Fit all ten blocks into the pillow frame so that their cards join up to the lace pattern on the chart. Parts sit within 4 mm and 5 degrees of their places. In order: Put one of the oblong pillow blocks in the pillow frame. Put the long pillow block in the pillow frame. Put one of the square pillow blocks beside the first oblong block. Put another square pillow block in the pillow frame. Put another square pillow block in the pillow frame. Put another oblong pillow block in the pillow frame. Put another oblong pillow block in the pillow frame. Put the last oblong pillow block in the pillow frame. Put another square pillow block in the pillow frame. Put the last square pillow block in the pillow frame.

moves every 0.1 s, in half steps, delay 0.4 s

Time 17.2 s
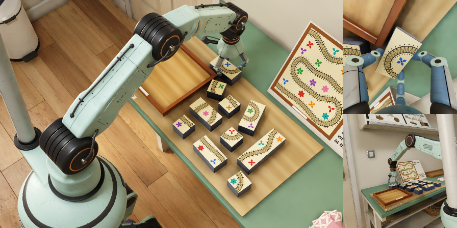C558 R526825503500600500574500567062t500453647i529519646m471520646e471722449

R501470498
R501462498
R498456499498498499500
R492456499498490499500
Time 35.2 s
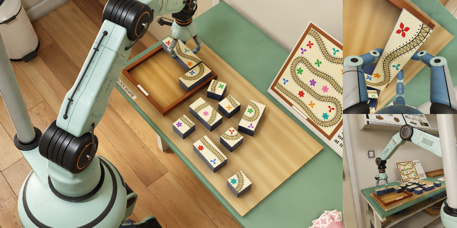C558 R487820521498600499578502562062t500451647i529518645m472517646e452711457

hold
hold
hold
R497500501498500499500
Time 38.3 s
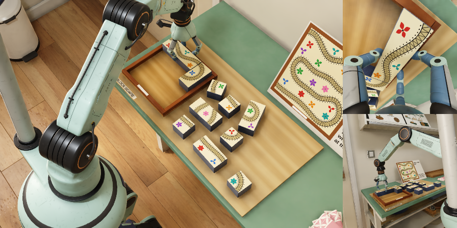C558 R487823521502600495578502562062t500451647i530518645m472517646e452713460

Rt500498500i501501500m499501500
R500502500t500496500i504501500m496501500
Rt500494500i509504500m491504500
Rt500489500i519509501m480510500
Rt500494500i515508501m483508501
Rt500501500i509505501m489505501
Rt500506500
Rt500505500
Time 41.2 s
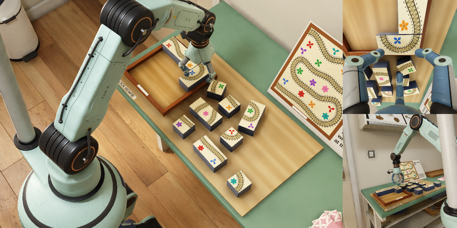C558 R502812483499600497600501506077t500453647i540523647m459523647e456693437

R533500421501538498500
R532500422501538498500
R531500420498536499500
R531500422498536499500
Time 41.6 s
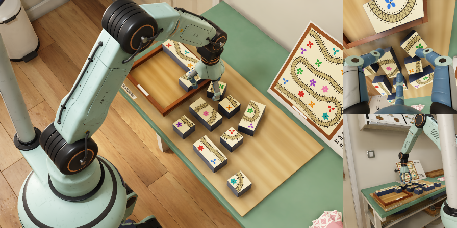C558 R509812466498600499597501477078t500453647i540524647m459523647e459690428

R530500424501536498500
R531500420501538498500
R529502421500536500500
R527514431498534499500
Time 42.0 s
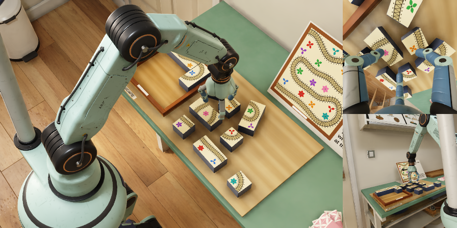C558 R516812449499600499587501451078t500453647i540524647m459523647e462688421

R522528444499526497500
R512538468499514497500
R504540491500506500500
R501540498
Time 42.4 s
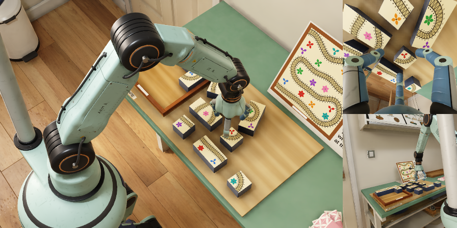C558 R522813432499600500570501429078t500453647i540524647m459523647e465688414

R500532500
R500522500
R500512500
R500506500
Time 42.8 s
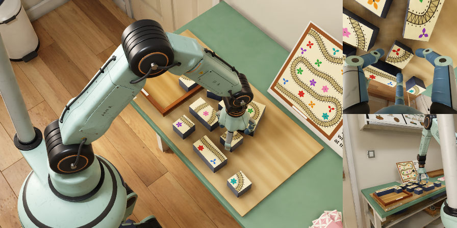C558 R524821428500600500565501424078t500453647i540524647m459523647e470692413

hold
hold
Rt500506500i495497500m505497500
Rt500512500i490494500m511494500
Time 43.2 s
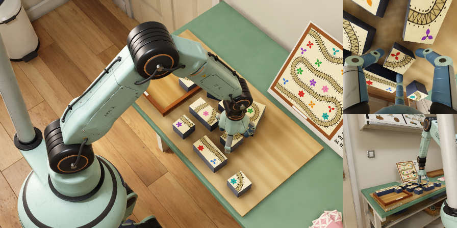C558 R524825428500600500565500424078t500453647i540524647m459523647e472694414

Rt500512500i490494500
Rt500512500i490494500m511494500
Rt500501499i497498499m504499499
Rt500506498i490495497m510495497
Rt500510496i483491494m517491494
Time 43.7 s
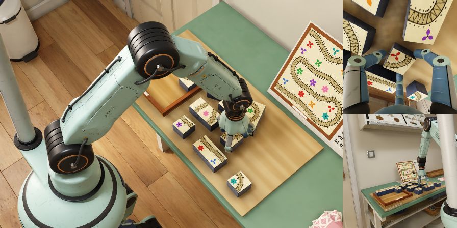C558 R524825428500600500565500424064t500461647i535520647m465520647e472694414

Rt500512496i482491494m518491494
Ri483492495
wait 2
R500494500
R500488500
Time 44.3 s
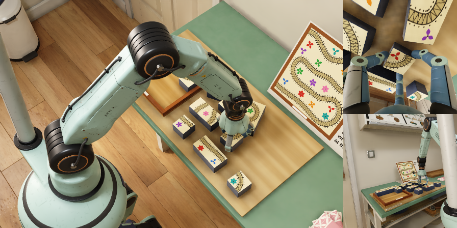C558 R524825428500600500565500424058t500465646i533518646m467518647e472694414

R500478500
R500468500t500509498i482493495
R500458500
R499448502
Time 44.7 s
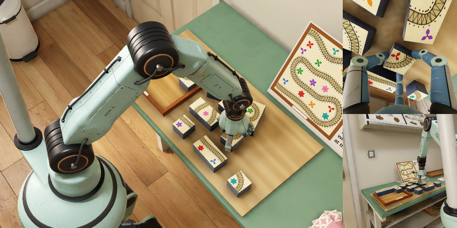C558 R524823428500600500565500424058t500465646i533518646m467518647e471693414

R499446504500498500500
R495448507500494500500
R481464521500480500500
R466480536499468502500
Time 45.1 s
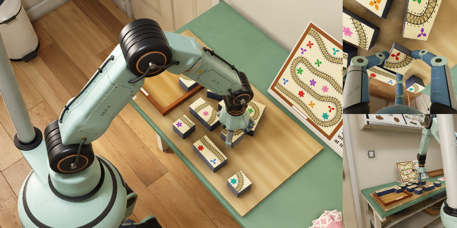C558 R524814428500600500565500424058t500465646i533518646m467518647e466689412

R461494545497464501500
R461498545500462500500
R460500547500462500500i482494494m518493494
R461500545500462500500
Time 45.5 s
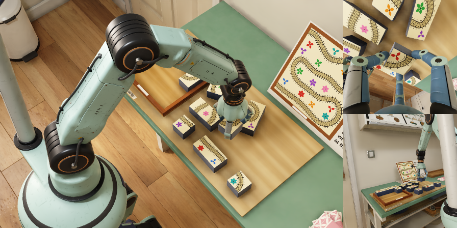C558 R520806432500600500575500434058t500465646i533518646m467518647e460684413

R459500544502462501500
R459500544502462501500
R459500544500462500500
R462500543499464502500
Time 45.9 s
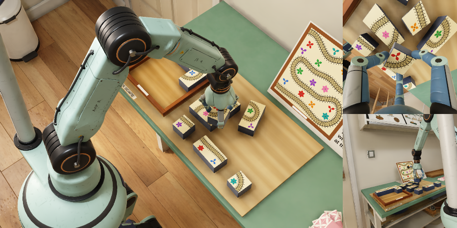C558 R511806442500600499591499458058t500465646i533519646m466518646e455682416

R461500545499462502500
R461500545502462501500
R461500545502464501500
R461500545500464500500i482494495m519494494
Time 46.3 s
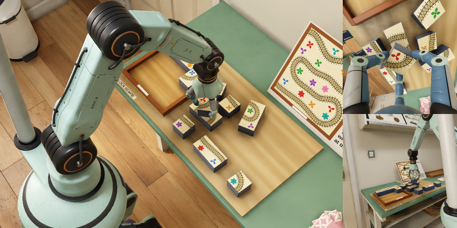C558 R502806452500600499599500486058t500465646i533519646m466518646e452681419

R459500544500462500500
R458500546501462503500
R458500546501462503500
R461500545500462500500
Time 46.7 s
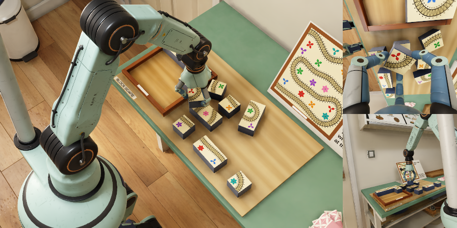C558 R494806462501600500599500515058t500465646i533519646m466518646e448681423

R461502545500462500500
R462506541500466500500
R472522532502474501500
R480536522502482501500
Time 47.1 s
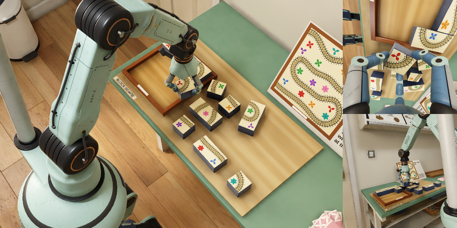C558 R486806471500600500592500540058t500465646i533519646m466519646e446681426

R492540510
R499536504
R500526500
R500516500
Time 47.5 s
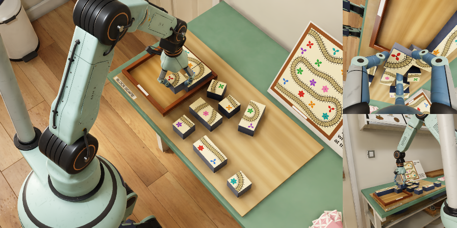C558 R478811479500600500580500561058t500465646i533519646m466519646e445683432

R500508500
hold
hold
hold
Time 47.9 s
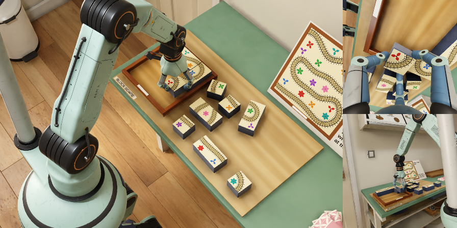C558 R478817479500600500579500561058t500465646i533519646m466519646e447686435

R500502500499498502500
R501506498t500508498i481495495m520494494
R503508499499498502500
R500510500
R500512500m519494495
R500512500
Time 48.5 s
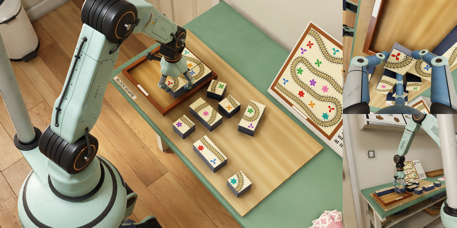C558 R478818479499600500579501562058t500465646i533519646m466519646e447687435

R500510500
R500510500
R500508500
R500508500
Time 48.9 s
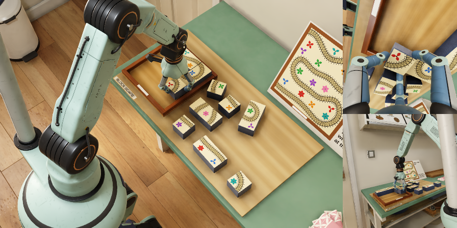C558 R478820479499600499578501562058t500466646i533520646m467519646e448688437

R502506501
R504504500
R504502500
R504502500
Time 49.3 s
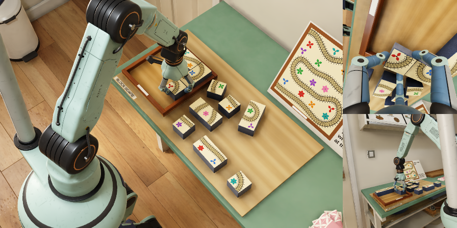C558 R478822479499600499578501562058t500466646i533520646m466519646e449689437

hold
R503500499t500507498m520495494
R502500501
hold
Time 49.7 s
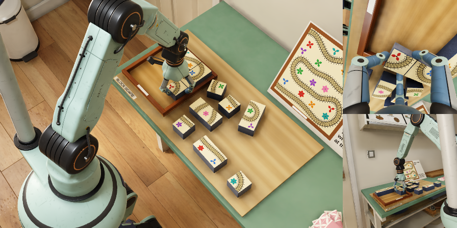C558 R479823479499600499578501562058t500466646i533520646m466519646e450690438

hold
Rt500503499i490497498m510497498
Rt500501500i499500500m500500501
Rt500498500i502501500m498501500
Rt500496500i503502500m497502500
Rt500489500i507505500m493505499
Rt500489500i508505500m493505500
Rt500492500i505502500m496503500
Ri501500500
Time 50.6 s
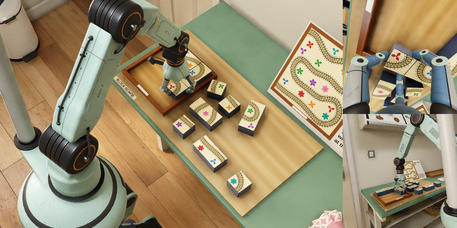C558 R479823479499600500578501562062t500464646i535520646m465520647e450690438

hold
Rt500500501
Rm501499500
hold
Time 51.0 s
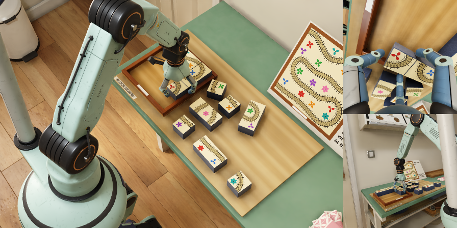C558 R479823479499600499578501562079t500454646i541524646m459524647e450690438

hold
R500496500
R500490500
R500480500
R501472498
R501462496
R506458490499496502500
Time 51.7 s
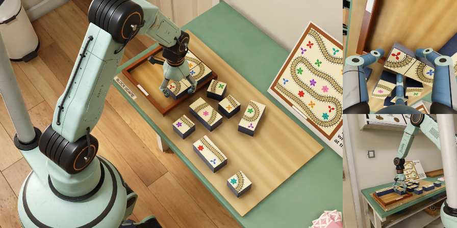C558 R479822479499600499578501562078t500453647i541524646m459523647e450690438

R518468466500484500500
R531482443500472500500
R538492429500466500500
R541498422498462499500
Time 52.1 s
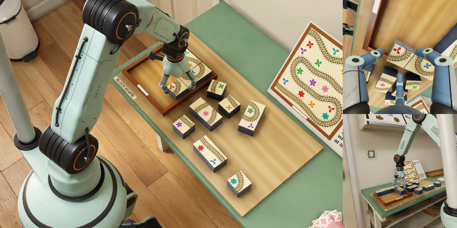C558 R480814478498600499578502563078t500453647i541524646m459523647e447685433

R541500422498462499500
R539502421498462499500
R541502422500462500500
R539500423500464500500
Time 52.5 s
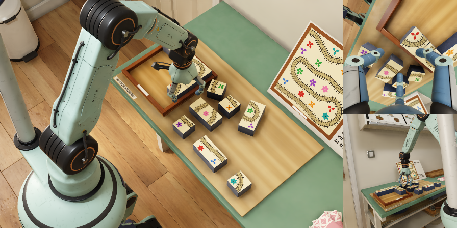C558 R488812464499600500560501580078t500453647i541524646m459523647e448682426

R539500423499464497500
R539500423499462497500
R539500423498462499500
R539498423498462499500
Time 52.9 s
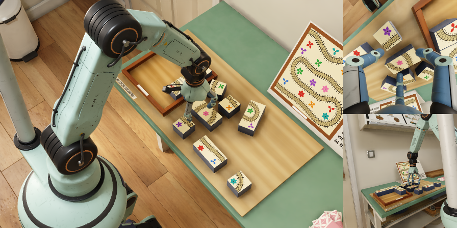C558 R496812449499600500538501592078t500453647i541524646m459523647e451681420

R539500423500462500500
R539502421500462500500
R538502425498464499500
R541500424498462499500
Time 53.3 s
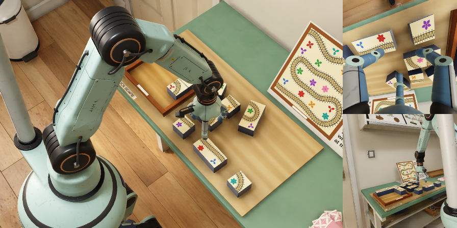C558 R505812430500600500507500600078t500453647i541524646m459523647e455680412

R540500425498462499500
R539500423498462499500
R539500423501464498500
R540504425501464498500
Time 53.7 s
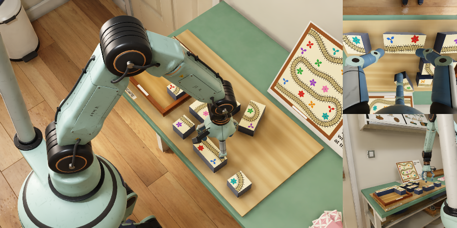C558 R514812413499600500479500598078t500453647i541524646m459523647e460682406

R534514434498468499500
R528526444498474499500
R517536468498484499500
R506540490
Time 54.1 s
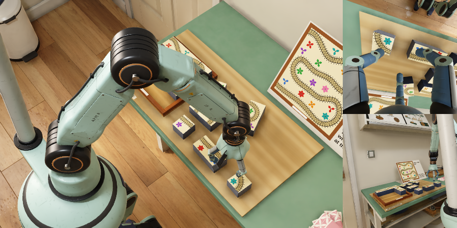C558 R523812396500600501453499588078t500453647i541524646m459523647e465685399

R500538500
R499532502
R500522500
R500514500
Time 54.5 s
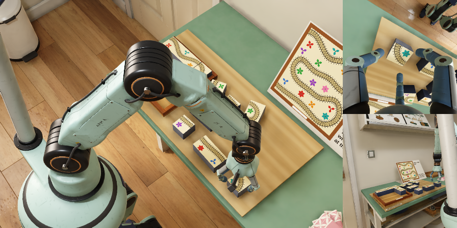C558 R527819388500600500441500581078t500453647i541524646m459523647e472690395

R500506500
hold
hold
Rt500512500i490494500m510494500
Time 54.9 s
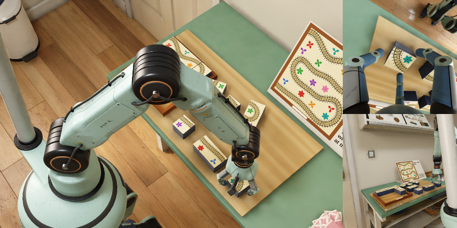C558 R527824389500600500442500581078t500453647i541524646m459523647e475692395

hold
Rt500512500i490494500m511494500
Ri497498500m503498500
Rt500504499i495498499m505498499
Rt500510497i487493496m513493496
